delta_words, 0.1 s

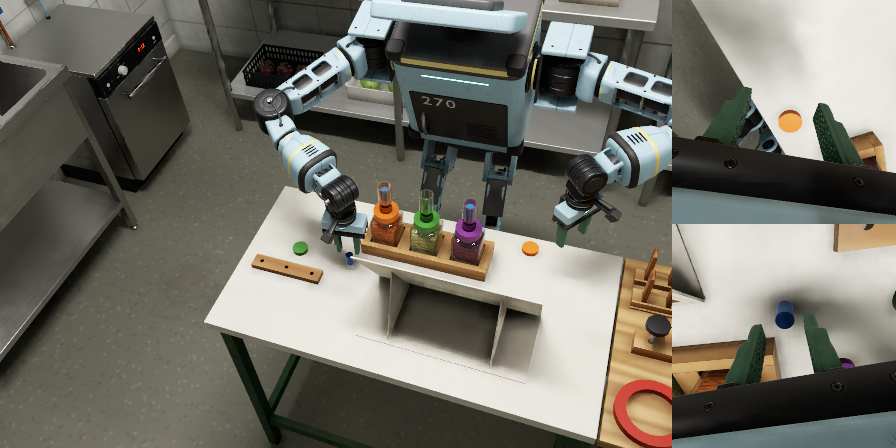R -116 1347 1115, 0 100 0, -97 0 26, 38. L 442 1287 1056, 0 100 0, -85 0 -52, 62. Base. Camera 1410, -8 74 66, 99 11 0

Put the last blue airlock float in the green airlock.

R down 16 away 1 tipaway 0 L right 0
